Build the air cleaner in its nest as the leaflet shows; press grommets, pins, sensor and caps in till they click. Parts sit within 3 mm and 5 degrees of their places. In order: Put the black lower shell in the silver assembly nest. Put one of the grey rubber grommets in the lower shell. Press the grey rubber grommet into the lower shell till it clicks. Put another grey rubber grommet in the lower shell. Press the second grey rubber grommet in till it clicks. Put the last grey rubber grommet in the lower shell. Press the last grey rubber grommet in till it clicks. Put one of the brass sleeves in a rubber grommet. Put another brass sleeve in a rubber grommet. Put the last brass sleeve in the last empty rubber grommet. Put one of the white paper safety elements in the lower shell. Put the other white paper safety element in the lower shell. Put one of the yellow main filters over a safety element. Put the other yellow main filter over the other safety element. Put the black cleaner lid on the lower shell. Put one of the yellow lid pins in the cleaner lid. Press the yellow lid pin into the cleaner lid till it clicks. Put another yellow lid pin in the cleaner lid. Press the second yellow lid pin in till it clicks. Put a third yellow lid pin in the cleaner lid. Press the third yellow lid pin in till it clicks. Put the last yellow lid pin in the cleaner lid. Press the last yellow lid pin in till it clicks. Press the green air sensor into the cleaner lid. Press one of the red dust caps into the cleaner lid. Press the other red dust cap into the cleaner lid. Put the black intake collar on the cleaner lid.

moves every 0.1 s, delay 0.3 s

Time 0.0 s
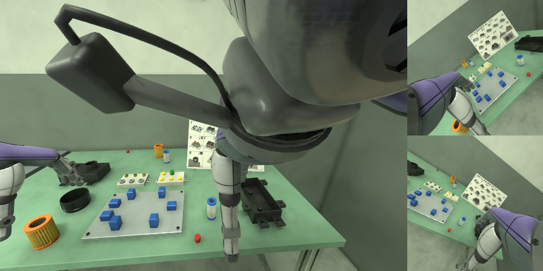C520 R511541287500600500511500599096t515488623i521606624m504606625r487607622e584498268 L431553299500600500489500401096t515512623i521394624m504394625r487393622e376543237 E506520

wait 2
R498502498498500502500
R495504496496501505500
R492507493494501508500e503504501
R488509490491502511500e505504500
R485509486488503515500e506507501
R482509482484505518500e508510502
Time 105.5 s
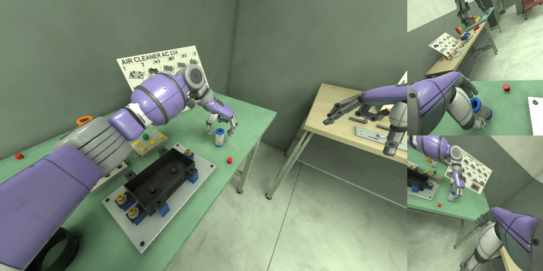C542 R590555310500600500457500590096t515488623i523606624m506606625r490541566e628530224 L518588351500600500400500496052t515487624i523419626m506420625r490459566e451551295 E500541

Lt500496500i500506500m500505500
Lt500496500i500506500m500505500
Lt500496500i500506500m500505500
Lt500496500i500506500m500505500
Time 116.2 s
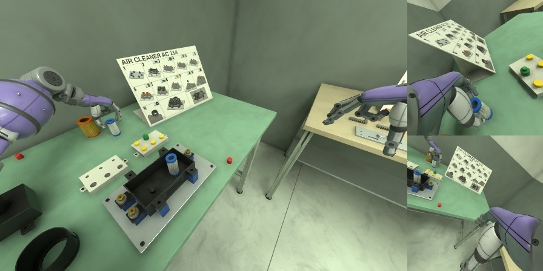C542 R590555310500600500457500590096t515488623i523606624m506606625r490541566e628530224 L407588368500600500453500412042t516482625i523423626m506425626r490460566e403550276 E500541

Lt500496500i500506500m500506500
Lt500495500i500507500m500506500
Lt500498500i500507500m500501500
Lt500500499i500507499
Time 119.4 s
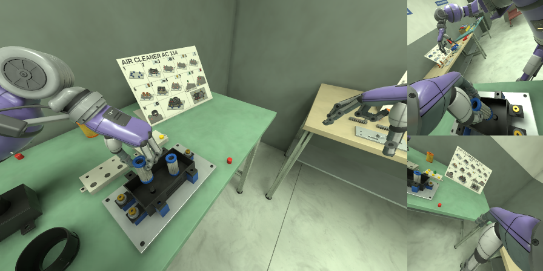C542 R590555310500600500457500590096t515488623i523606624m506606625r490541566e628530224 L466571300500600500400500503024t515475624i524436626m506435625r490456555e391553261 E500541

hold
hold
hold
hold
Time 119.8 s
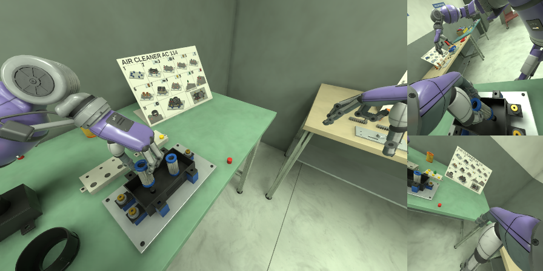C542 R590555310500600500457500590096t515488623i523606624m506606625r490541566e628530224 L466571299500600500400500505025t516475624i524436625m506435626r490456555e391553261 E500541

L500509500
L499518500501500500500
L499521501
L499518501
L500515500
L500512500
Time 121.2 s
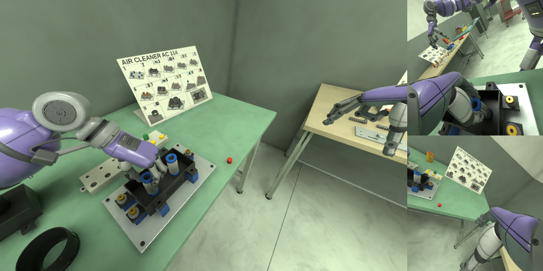C542 R590555310500600500457500590096t515488623i523606624m506606625r490541566e628530224 L466585300500600501400500505024t515475624i524436625m506435625r490456555e390558257 E500541

Lt500483496i499508498m500509497
Lt500487497i499506499m500507498
Lt500490498i499504499m500505498
Lt500497499i500501499m500502499
Lt500501500i500500499m499500500
Lt500501500i500499500m500499500
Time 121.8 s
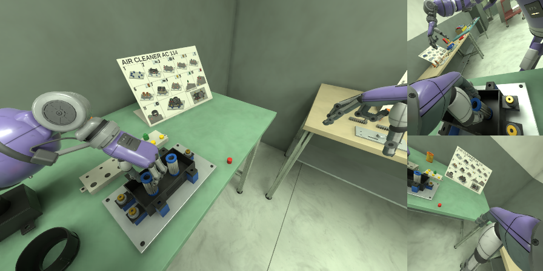C542 R590555310500600500457500590096t515488623i523606624m506606625r490541566e628530224 L466585300500600501400500505025t515476624i524436626m506435626r490456555e390558257 E500541

Lt500501500i500498500m500498500
Lt500502500i500497500m500497500
Lt500505500i500493500m500493500r500501502
Lt500510500i500488500m500488500r500501505
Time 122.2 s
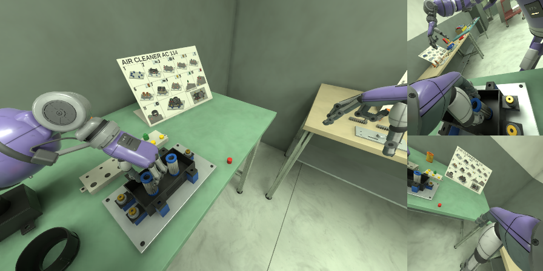C542 R590555310500600500457500590096t515488623i523606624m506606625r490541566e628530224 L466585300500600501400500505028t515478624i524434625m506434626r490456555e390558257 E500541

Lt500507500i500489500m500489500r500501505
Lr500501505
Lr500501505
Lr500501504
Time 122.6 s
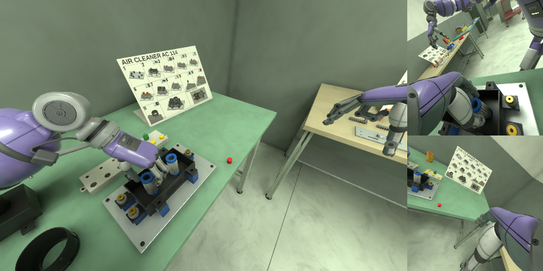C542 R590555310500600500457500590096t515488623i523606624m506606625r490541566e628530224 L466585300500600501400500505048t515486625i524423625m506422626r490458560e390558257 E500541

Lr500501503
Lr500501502
hold
hold
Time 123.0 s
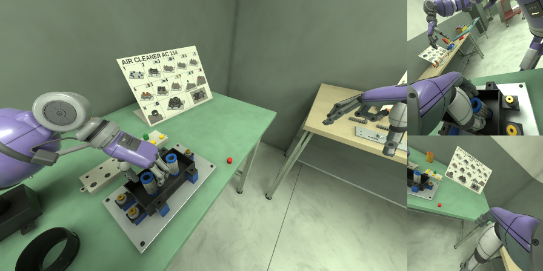C542 R590555310500600500457500590096t515488623i523606624m506606625r490541566e628530224 L466585300500600501400500505051t515487624i524421625m506420626r490460566e390558257 E500541

L500490500t500505500i500494500m500495500
L500480500500499500500t500511500i500489500m500489500
L499472501500495500500t500515500i500484500m500485500
L497466503500490500500t500512500m500488500e494482502
L491466507500486500500e493481499
L485469512500484499500
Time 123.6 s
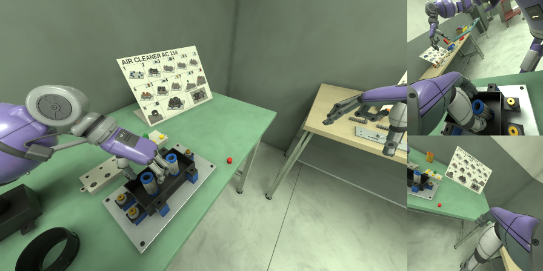C542 R590555310500600500457500590096t515488623i523606624m506606625r490541566e628530224 L466579300500600501400500503066t515494625i524413625m506412626r490460566e390555258 E500541

L477475519500483499500
L471484524500483500500
L467491527500482500500
L465497529500482500500
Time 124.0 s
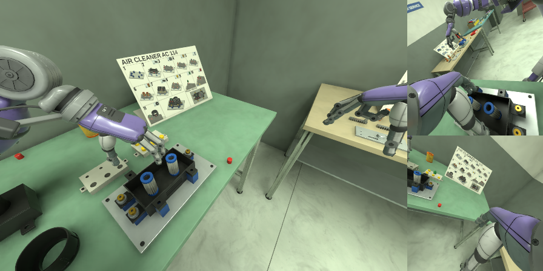C542 R590555310500600500457500590096t515488623i523606624m506606625r490541566e628530224 L461565304501600501402501482085t515503625i524404625m506403626r490460566e387548257 E500541

L464499529500482500500
L466500528500483501500
L465499528500483501500
L465499528500483500500
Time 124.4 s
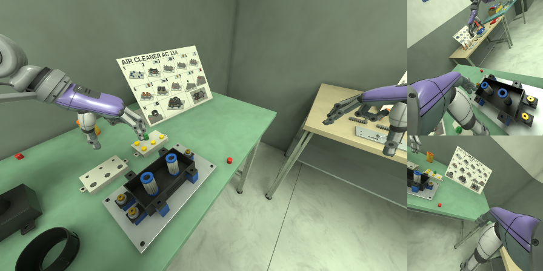C542 R590555310500600500457500590096t515488623i523606624m506606625r490541566e628530224 L447562316501600501410501457085t515503625i524404625m506403626r490460566e385545254 E500541

L466500528501482500500
L466500528501482501500
L467499528500483501500
L467499528500483501500
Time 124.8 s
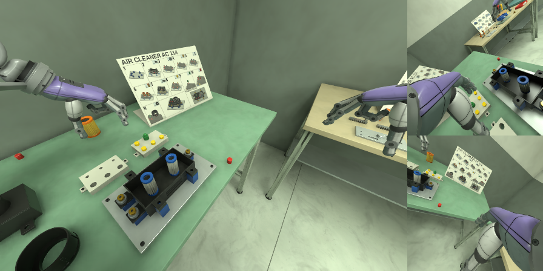C542 R590555310500600500457500590096t515488623i523606624m506606625r490541566e628530224 L431561328501600500424501435085t515503625i524404625m506403626r490460566e384545253 E500541

L467500528500483501500
L467499528501483500500
L467499528501483500500e506494512
L466499528500483501500
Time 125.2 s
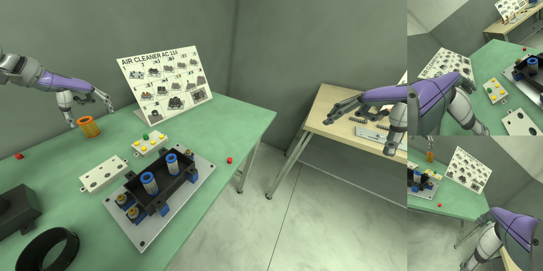C542 R590555310500600500457500590096t515488623i523606624m506606625r490541566e628530224 L417561340500600500444500417085t515503625i524404625m506403626r490460566e386544258 E500541

L467499528500483501500
L467500529501482501500
L466503529501482501500
L466506529501482501500
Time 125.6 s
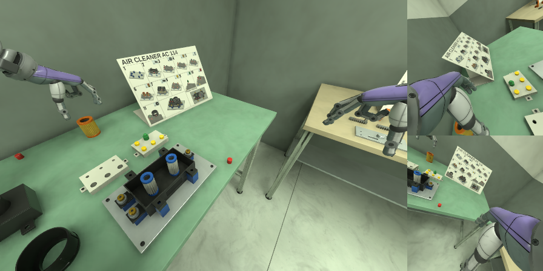C542 R590555310500600500457500590096t515488623i523606624m506606625r490541566e628530224 L402560352501600499467500406085t515503625i524404625m506403626r490460566e390541264 E500541

L471514525501483501500
L477522520500483501500
L484530515500483501500
L491534510501485501500
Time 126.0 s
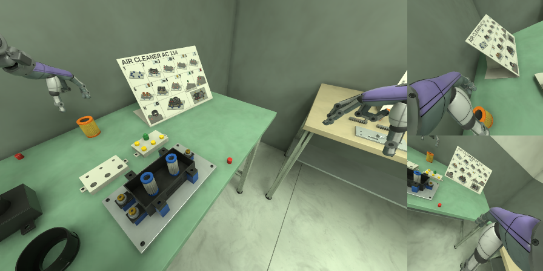C542 R590555310500600500457500590096t515488623i523606624m506606625r490541566e628530224 L387562364501600500493500400085t515503625i524404625m506403626r490460566e397538273 E500541

L496532505501489501500
L499523501501493501500
L500512500500496501500
L500504500
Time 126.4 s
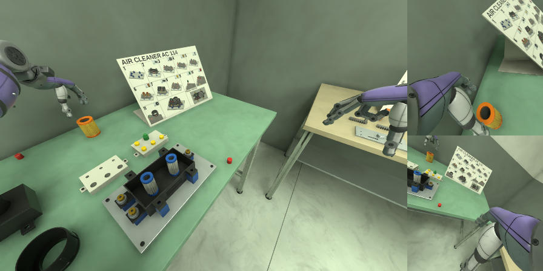C542 R590555310500600500457500590096t515488623i523606624m506606625r490541566e628530224 L381576370501600500516499401085t515503625i524404625m506403626r490460566e400543275 E500541

hold
hold
hold
hold
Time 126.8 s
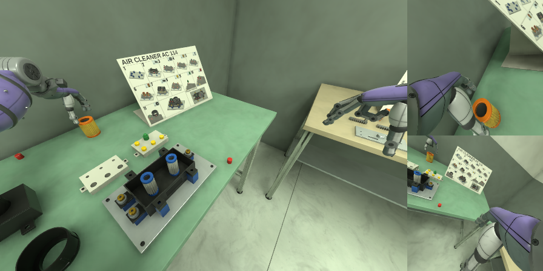C542 R590555310500600500457500590096t515488623i523606624m506606625r490541566e628530224 L381580370500600500521500402085t515503625i524404625m506403626r490460566e399545274 E500541

hold
L500508501
L500515501
L500518501
L499516501
L499510500501500500500
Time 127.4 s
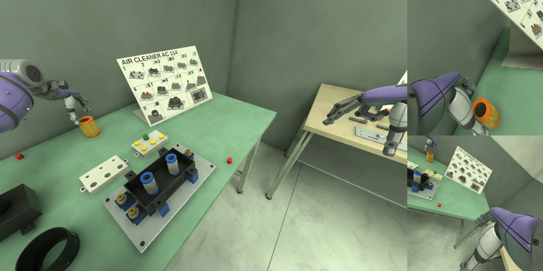C542 R590555310500600500457500590096t515488623i523606624m506606625r490541566e628530224 L381583370500600500521500402085t515503625i524404625m506403626r490460566e400546275 E500541

L500503500
hold
hold
Lt500498500i500504500m500502500
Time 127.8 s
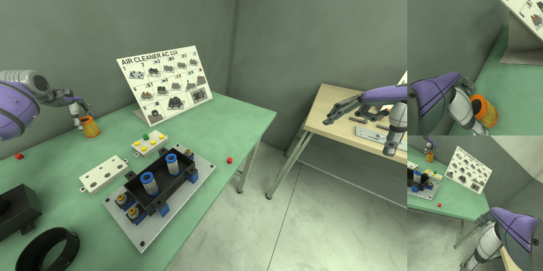C542 R590555310500600500457500590096t515488623i523606624m506606625r490541566e628530224 L380588370500600500521500402085t515503625i524404625m506403626r490460566e400548274 E500541

Lt500496500i500506500m500504500
Lt500496500i500506500
Lt500496500i500506500m500504500
Lt500496500i500506500m500505500
Lt500496500i500506500
Lt500496500i500506500m500505500
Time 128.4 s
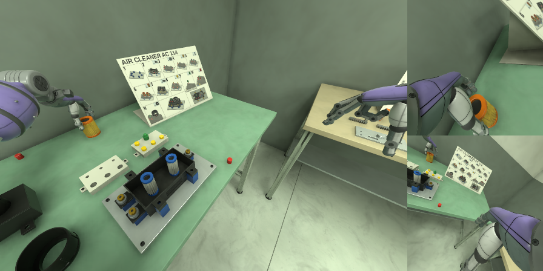C542 R590555310500600500457500590096t515488623i523606624m506606625r490541566e628530224 L381588370500600500521500402076t515499625i524410625m506407626r490460566e400548274 E500541

Lt500496500i500506500m500505500
Lt500496500i500505500m500505500
Lt500496500i500505500m500505500
Lt500496500i500505500m500505500
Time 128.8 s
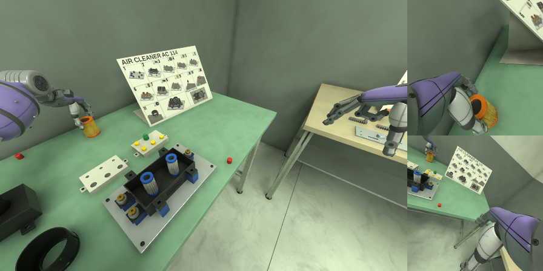C542 R590555310500600500457500590096t515488623i523606624m506606625r490541566e628530224 L381588370500600500521501402064t515495625i524417625m506413626r490460566e400548274 E500541

Lt500496500i500505500m500505500
Lt500496500i500505500m500506500
Lt500501500i499500500m500506500
Lm500506500
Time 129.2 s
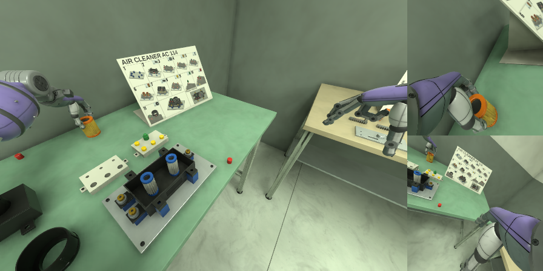C542 R590555310500600500457500590096t515488623i523606624m506606625r490541566e628530224 L381588370500600500521500402054t515490625i524424625m506419626r490460566e400548274 E500541

Lt500499500i500501500m500501500
Lt500491500i500504500m500502499r500500499
Lt501484499i500507499m500505498r500500497
L501498500t501480497i499509498m500508497
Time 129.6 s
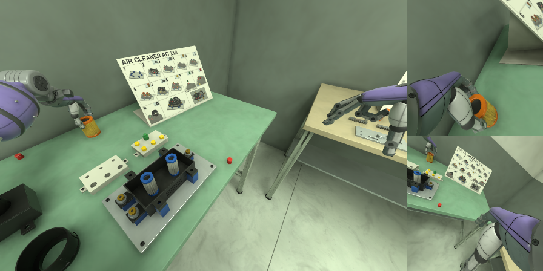C542 R590555310500600500457500590096t515488623i523606624m506606625r490541566e628530224 L381588370500600501521501402052t515492625i523424625m506425626r490460566e400548274 E500541

L505490499r500500497
L512480498t501481497i499510498m500510497r500500497e494493496
L527478495m500510498e491495493
L541481493r500500497
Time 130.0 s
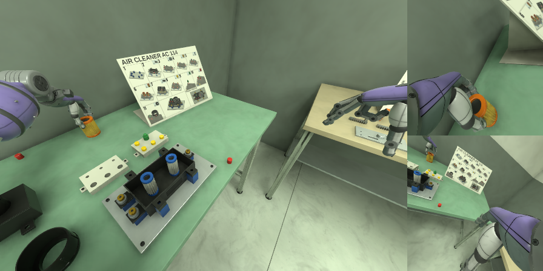C542 R590555310500600500457500590096t515488623i523606624m506606625r490541566e628530224 L381587370500600500521500402049t515489624i524425625m506425625r490460563e399548274 E500541

L548482492
L551481491499501499500r500499497
L550482491
L551482492
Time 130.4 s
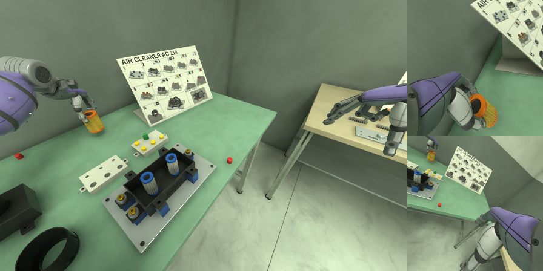C542 R590555310500600500457500590096t515488623i523606624m506606625r490541566e628530224 L394578368499600501521501402048t515489624i524426625m506425625r490460560e396547271 E500541

L550482492500501500500r500499498
L552482491e510494512
L550482491499501500500
L551481491
